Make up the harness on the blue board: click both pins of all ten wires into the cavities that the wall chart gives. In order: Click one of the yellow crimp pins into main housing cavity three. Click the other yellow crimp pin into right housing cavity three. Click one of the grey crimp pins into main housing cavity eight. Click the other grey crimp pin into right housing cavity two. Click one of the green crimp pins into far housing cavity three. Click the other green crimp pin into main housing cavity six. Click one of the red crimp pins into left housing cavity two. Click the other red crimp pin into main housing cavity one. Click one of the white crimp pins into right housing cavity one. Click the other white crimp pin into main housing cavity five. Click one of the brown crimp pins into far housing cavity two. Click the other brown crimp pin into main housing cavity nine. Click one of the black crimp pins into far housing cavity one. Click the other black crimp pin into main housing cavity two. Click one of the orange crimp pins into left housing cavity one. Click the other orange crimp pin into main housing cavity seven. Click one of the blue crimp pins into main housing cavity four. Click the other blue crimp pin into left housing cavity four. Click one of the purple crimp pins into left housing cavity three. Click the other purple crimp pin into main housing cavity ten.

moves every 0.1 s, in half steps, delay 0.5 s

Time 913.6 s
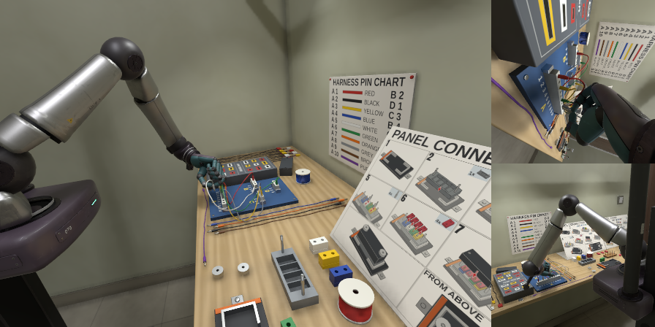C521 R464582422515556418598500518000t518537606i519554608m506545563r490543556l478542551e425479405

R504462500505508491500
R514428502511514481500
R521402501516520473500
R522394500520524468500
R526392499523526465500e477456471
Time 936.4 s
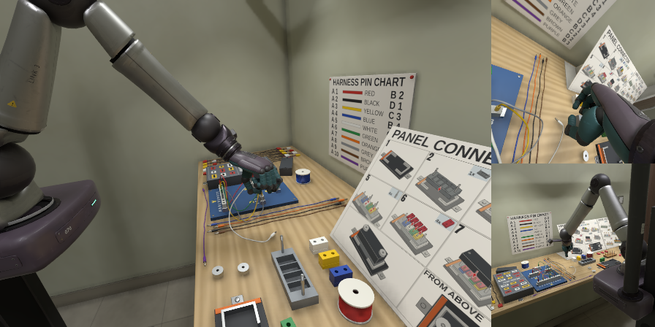C521 R504574383510599488595487472005t518533606i518562608m507544574r490540566l479539559e427457364

R499552474
hold
R498506496504502498500
hold
hold
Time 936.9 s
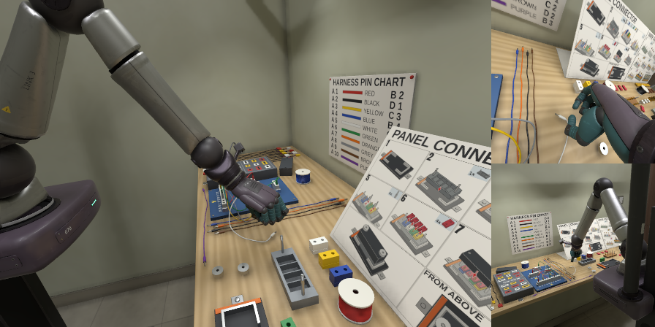C521 R505586373510599511590496456005t518533606i518562608m507544574r490540566l479539559e433461356

hold
R505514506500498500500
R511528515500496500500
R510538515
R504538509500496500500
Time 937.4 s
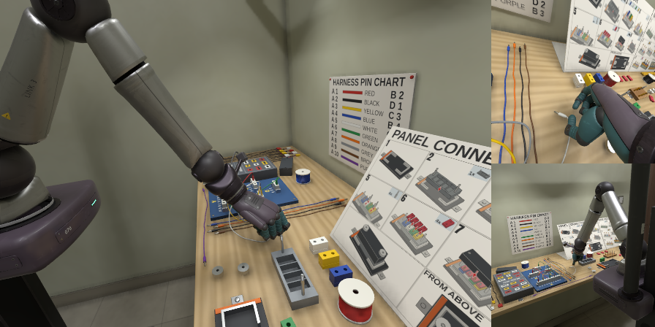C521 R505593371511597520587500451005t518533606i518562608m507544574r490540566l479539559e438465351

R501530502
R499522498e517524481
R499518498e515522475
R499512498e512518474
R497508499e509514482
Ri500498500
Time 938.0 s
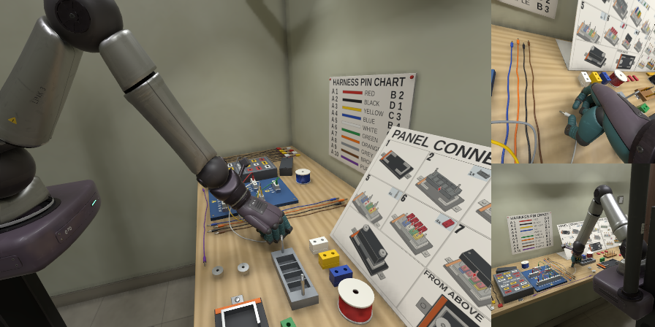C521 R507598373511597520588500452005t518533606i518562608m507544574r490540566l479539559e442470351

R497508499t500505498i501493497m500500498r500500498l500500498
Rt501512495i502488494m500500497r500500497
Rt502517492i503484491m500500497l501500497
Ri503488494m500500497r500500497
Rm500500497r500500497l501501497
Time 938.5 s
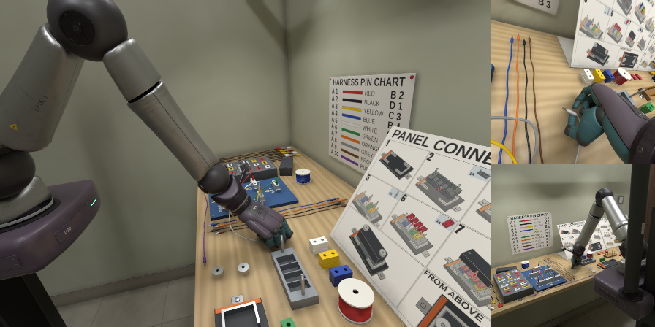C521 R507601373511597520588500453005t518533606i518561607m507544574r490540566l479539559e445474347

Rt501513494i502488494m500500497
Rt502513494m500500497r500500497l500500498
Rm500500497l500500498
R499502498m500500497r500501497
R499494498m500500497l500501498
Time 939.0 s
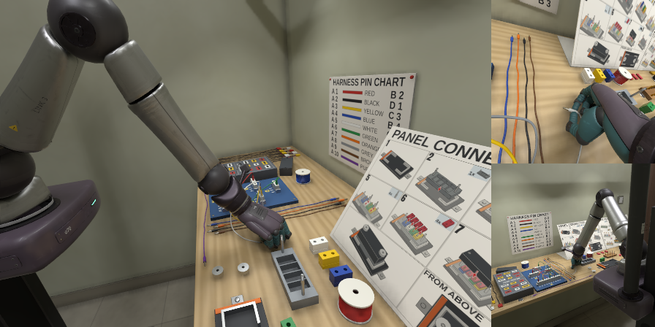C521 R507602373511597520588500453000t518538603i520554604m507544571r490540563l479539557e445474346

R497486499
R497478499t502513493m500501498r500501498l500501498
R497470499t502511495i501489494m500501498
R497464499t501506498i500493497r500501498
R499468498t502505498i500494497m500501499r499501499l500501499
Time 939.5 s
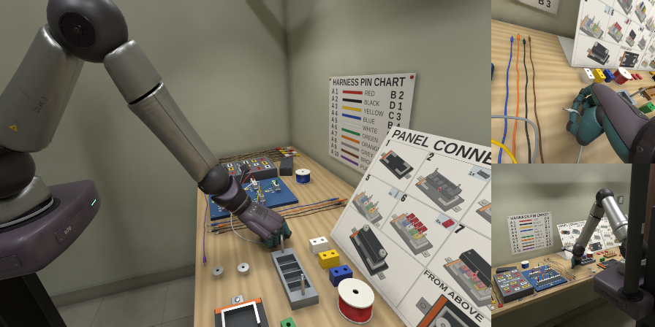C521 R507602373511597520588500453000t518539604i520555605m507544566r490540559l479540553e445474346

hold
R499490498r500501500
hold
hold
hold
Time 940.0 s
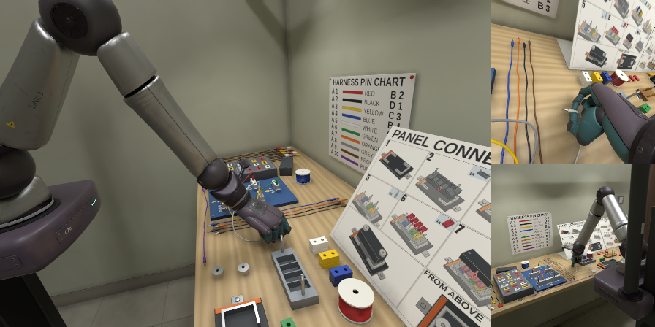C521 R507598373511597520588500453000t517539605i520555606m507545563r490542556l478541551e442471347

R494462505491494500500
R490424511479488499500
R486394518468482498500
R483390519462480498500
R478396524460478499500
R470404534459478502500t501508496i501492495
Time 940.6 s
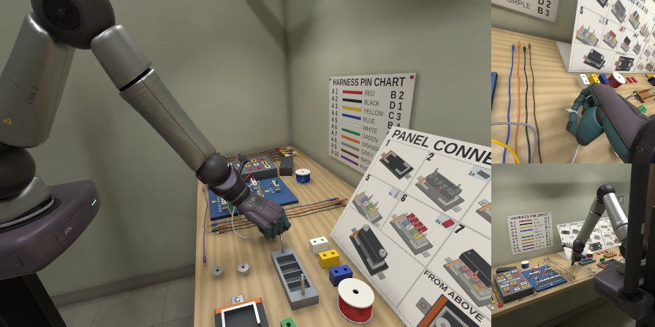C521 R507595373511597520588500453000t518538605i519555607m507545562r490543556l478542550e441469347

R455424550457478503500t501510495i502490494
R443446567458478504500t501508496i501492495
R435470577458478504500t502510495i502491495
R430484582458480504500t502511494i502489494
R429490584456480505500i502490494
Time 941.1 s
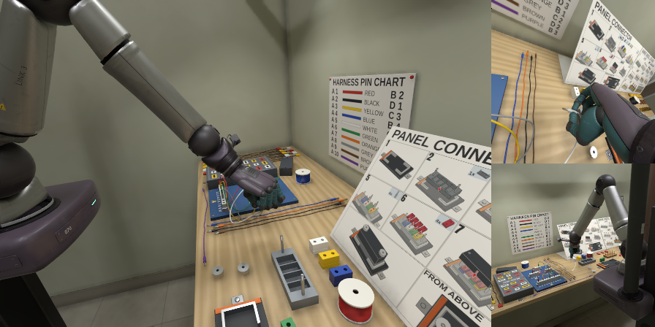C521 R504577375511599501593490464000t518538605i519555607m507545562r490543556l478542550e428456356

R428492585456480505500t501505498i500494497r499501499
R428492585456480505500i499494496
R427494583457482507500t503507496i500492495
R428494585455484508500t503510494i502491494e508530569
R428496585456484510500t502512493i502489493
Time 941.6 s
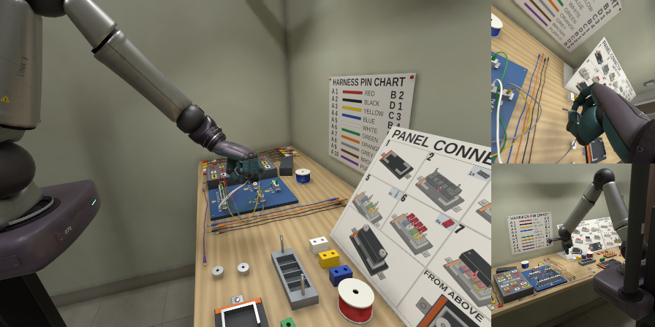C521 R494566388511596473597484483000t517539605i520555607m507545562r490543556l478542550e420452364

R428502583456484510500t502511495i500490494
R429512580456484510500t502508497i497491495
R441540568456486510500t503506498i499493496
R454566553458488509500t503506497i500494496
R470584534467490509500
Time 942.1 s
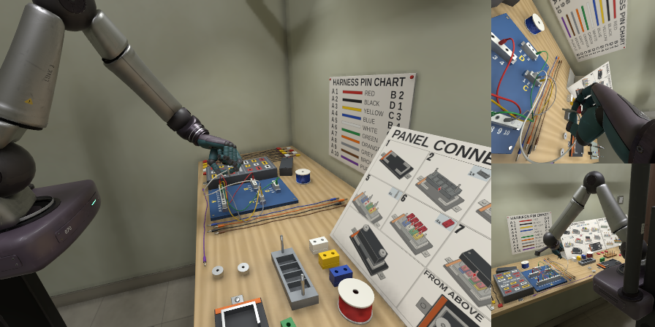C521 R479564404513583446599486502000t518538605i521555607m507545562r489544555l478542550e419455378

R482586518478494506500e524578564
R488570508e520560542
R495550503
R496526502
Rt500507497i501493497
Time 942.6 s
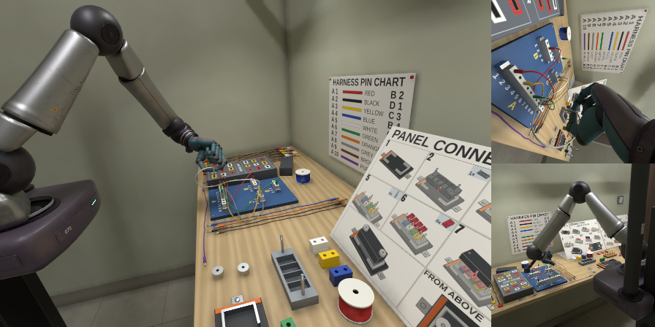C521 R466568419514563424599496515000t518538605i519555607m507545562r489544555l478542550e421467396

hold
hold
hold
hold
R505506506
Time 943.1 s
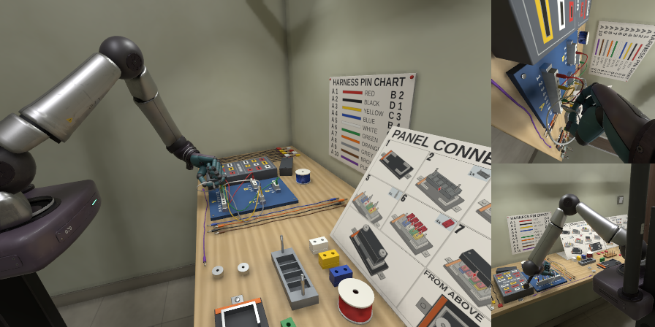C521 R464581422515556418598500518000t519538605i519555607m507545562r489544555l478542550e425478405

R512512516
R519512517
R526506512
R529500506
R529498502
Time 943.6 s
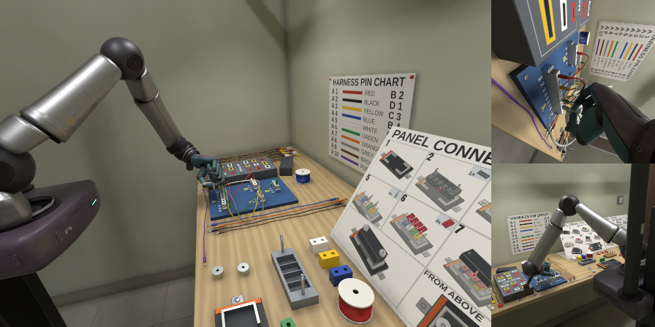C521 R464582422515556418598500518000t518538605i519555607m507545562r489544555l478542550e425479406

R519502493
R506504484
R497508484
R495508489
R495508498
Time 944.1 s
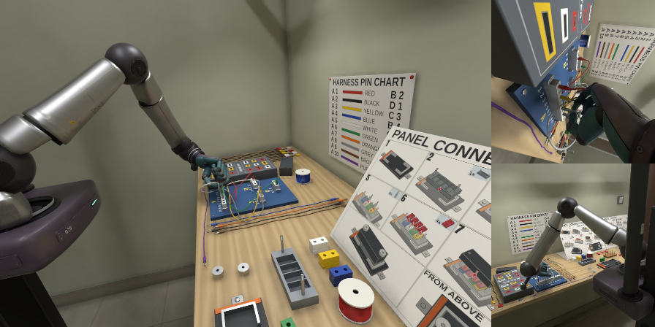C521 R468584425515556418598500518000t518538605i519555607m507545562r489544555l478542550e426482407

R493506503
R492504506t501508497
R492504506t502509496i502491495r500500501
Rt502511495i502489494
Rt503513493i503488492
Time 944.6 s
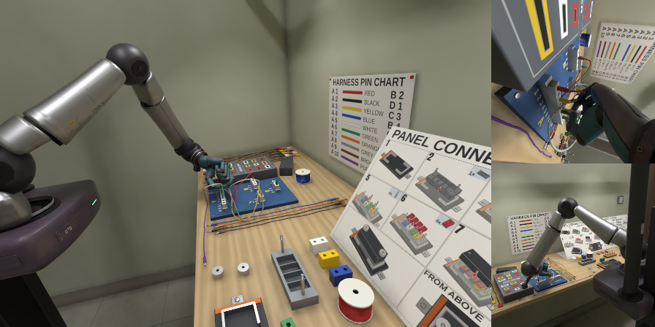C521 R470585423515556419598500518000t517538605i519555607m507545562r489544555l478542550e427482407

R496504500t503514492i502486491
Rt503516491i502484489
Rt504516490i504484489
hold
hold
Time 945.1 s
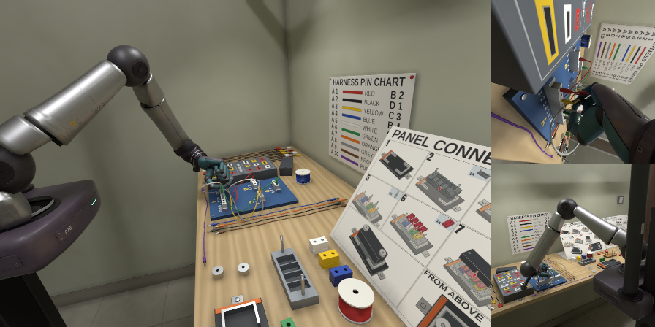C521 R469586425515556419598500518000t517539605i520555608m507545562r490543556l478542550e426483408

R497500499
R497498499
R500498500
hold
R501500502
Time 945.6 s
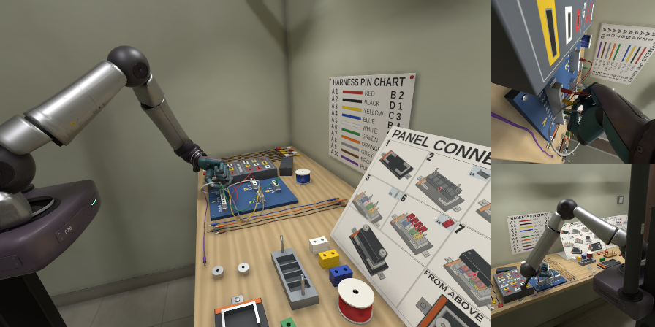C521 R469586425515556419598500518000t516540605i519555607m507545562r490543556l478542550e426483408

R499502503
R497502504
hold
R495502503
R495502504
hold
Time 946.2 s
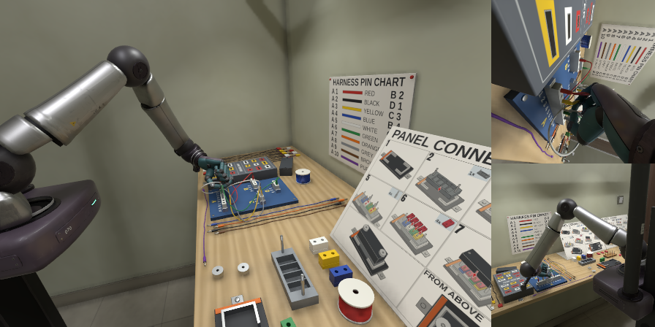C521 R469586425515556418598500518000t516539605i519555607m507545562r490543556l478542550e426483408

hold
hold
Rt503514491i503485491r500500499
Rt504515491
Rt504516490i504484490
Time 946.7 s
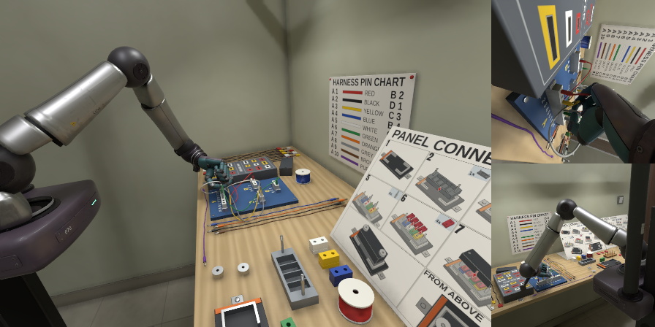C521 R469586426515556418598500518000t516539605i519555607m507545562r490543556l478542550e426484408

hold
hold
R497500499
R496500497
R493502494
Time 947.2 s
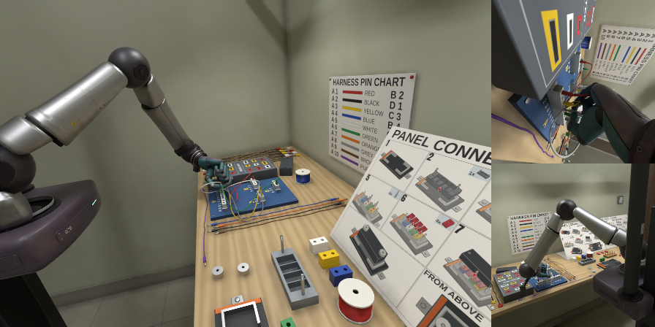C521 R469586426515556418598500518000t516540605i519555607m507545562r490543556l478542550e426484408

R492502493
R494502492
R497504493
R496504495e506506499
R496504500e506508499
R494504501
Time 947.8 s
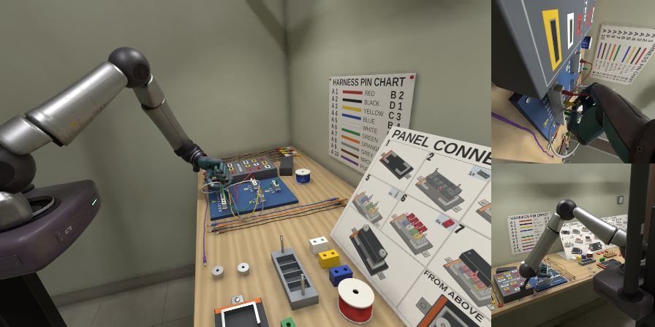C521 R469586426515556419598500518000t516540605i519555607m507545562r490543555l478542550e426484408

R494506501
R495506498
R496506495
R497506495
R497506495
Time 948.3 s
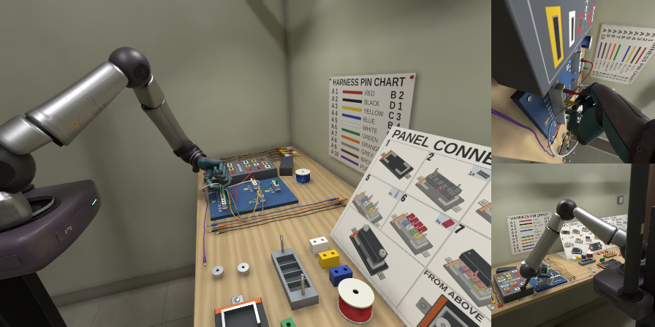C521 R468587426515556419598499518000t517540605i519555607m507545562r490543555l478542550e426484408

hold
R496506497
hold
hold
hold
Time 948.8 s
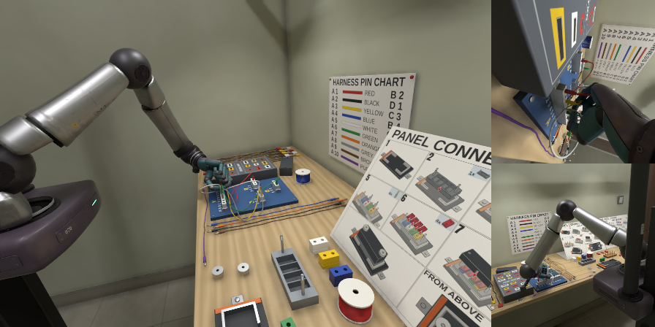C521 R468587426515556419598499518000t517540605i519555607m507545562r490543555l478542550e427485408

R496502497t502514492i503485490m500499501r500500501l500499501
R496498497t502506496i502493495m500499505r500498504l500499503
R498490496503500501500t501497500i500502499m500499507r500498508l501497507
R501482497507500501500t500493502i499505500m500498509r500498508l501498508
R505476497510500502500t500493502i499505501m500499508
R508472498512500501500i499504501r500499503
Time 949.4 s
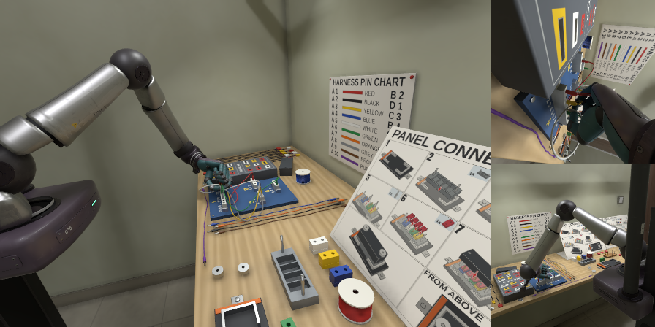C521 R468587426515556419598499518000t517540605i519555607m507545562r490543555l478542550e427485408

R507480497t500498500i499501500
Rt500501500
Rt500501500i500499500r500500501
Rt500505500i501495500
R499500498
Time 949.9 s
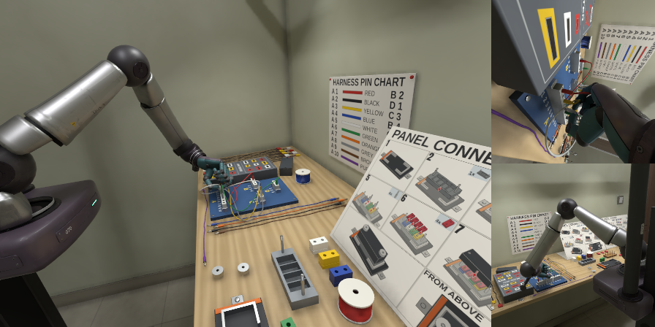C521 R468586426515559420598500518002t518534606i518560608m507543572r490541564l478539558e427482407

Ri501495500
Ri500495500
Rt500501500i500495500
Rt500502500i500495500
Rt500502500i501495499
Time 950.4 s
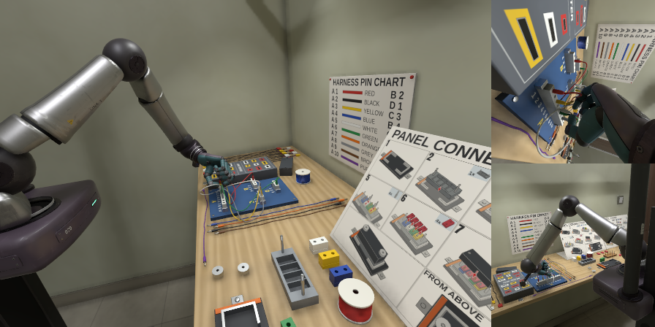C521 R469583426514561422598500518004t518533606i518561608m507543574r490540566l478539559e427480405

Rt500504500i501495498
Rt500505500
Rt500503499i500499499
Rt501507495i501493495m499500499r500500499
Rt502514491i503486490m500500497r500500497l501500497
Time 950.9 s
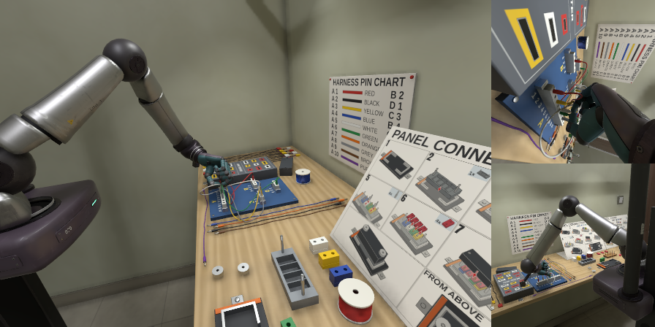C521 R469584426514561422598499518000t517538607i519553608m507543574r490540566l478539559e427480405

Rt503519487i504481486
R499500498t503516489i504484488m500500497r500500497
Rt502512493i503489492m500500497r500500497l501501498
R497506499t501508496i501492495m500500497l501501498
R496512497t501509495i502492495m500500497r500500497l500500498
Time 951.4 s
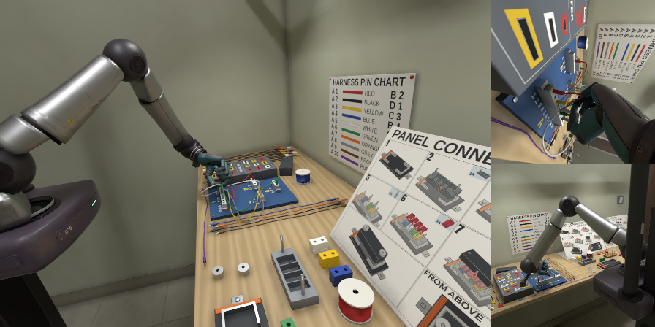C521 R469584426514561422598499518000t517539607i519552609m507543574r490540566l478539559e427480405

R494520496t502510494i502490493m500500497r500500497l500500498
R494524496501498502500t501507496i501493496m500500497l500500498
R492526497t501504498i501496498m500501498r500501499l500501499
R491526495i501495498m500501501r500502501l500500501
R490524494t503506498r500501502l500500502
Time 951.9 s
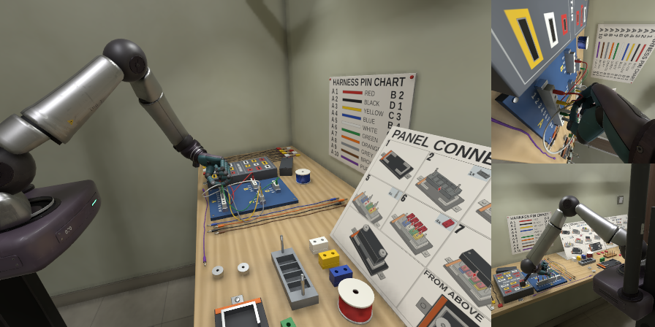C521 R469584426514561422598499518000t517540606i520550607m507543569r490540561l479540555e427480405

Rt503507497i501493496m500500502
R490516498i501492496
R493516499t503508497
R496514500i501491495
R496514502t503509496i500490494
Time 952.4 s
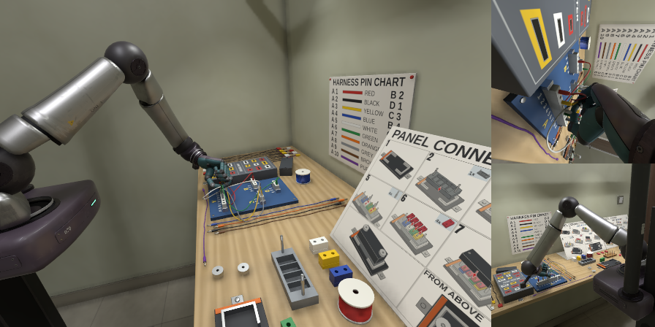C521 R469586426515562423598499518000t515539606i519551608m507544566r490541559l479540553e427481406

R498514501
Rt504509497i500489493r500500499
hold
Rt506510496i502488492m500500499l501500499
hold
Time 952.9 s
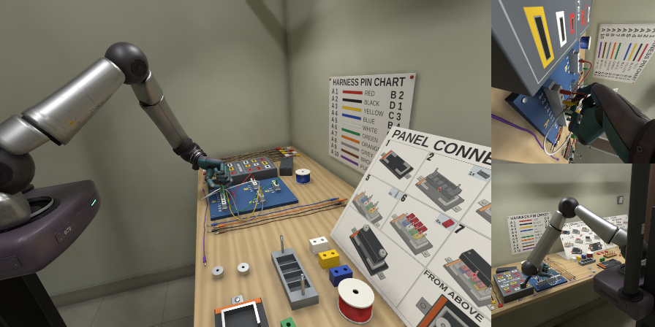C521 R469587426515562423598499518000t514540605i522552608m507544568r490541561l478540555e427482406

Rt507511495i503487491r500501499
R496512497
Rt507512495i503486491m500500499l500501499
hold
R496506497t506513494i503485490m500500498r499500499
